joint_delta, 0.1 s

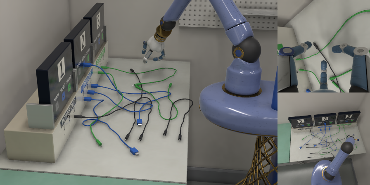R joints 41 35 -2 109 14 5 173, 482 -388 883, 38 -35 -85, -55 65 -52, 58, tips 0 -45 146, 28 16 134, -29 17 135. Torso joints 523. Base. Camera 300 1646 1645, 10 -90 -42, -99 -12 1

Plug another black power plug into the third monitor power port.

R214576225442714567515480t500512489i491494499m510494498 B500500500
